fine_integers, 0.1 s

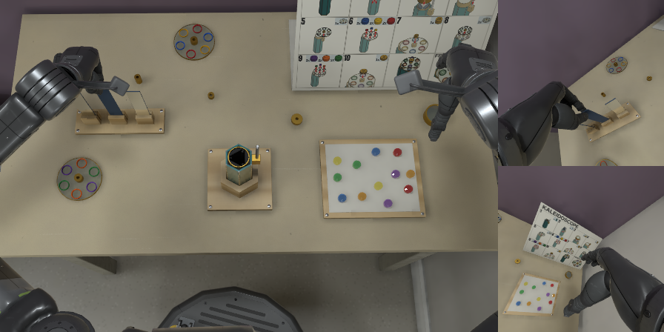R 530 -212 397, 0 0 -100, 100 0 0, 96, tips 15 -12 123, 21 106 124, 4 106 125, -13 107 122, -28 104 102. L 505 377 185, 0 0 -100, -96 -27 0, 0, tips 16 -41 124, 18 -52 126, 6 -45 63, -10 -41 57, -22 -41 51. Base. Camera 139 -16 1091, 30 7 -95, 25 -97 1
52980,-21185,39725,-22214,-22211,59,9600,1495,-1197,12309,2112,10565,12424,394,10619,12530,-1255,10669,12163,-2816,10436,10223,50489,37695,18464,-25013,19002,-2,0,1565,-4082,12439,1775,-5247,12598,640,-4457,6269,-1024,-4145,5660,-2171,-4127,5144,0,0,0

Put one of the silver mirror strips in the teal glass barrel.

52960,-21193,39730,-22211,-22206,54,9600,1493,-1193,12310,2112,10562,12425,393,10616,12531,-1256,10666,12164,-2816,10434,10224,50418,37620,20628,-25008,19026,1,0,1692,-5587,11875,1927,-3744,12006,641,-4478,6246,-1024,-4345,5560,-2171,-4227,5044,4,-1,1
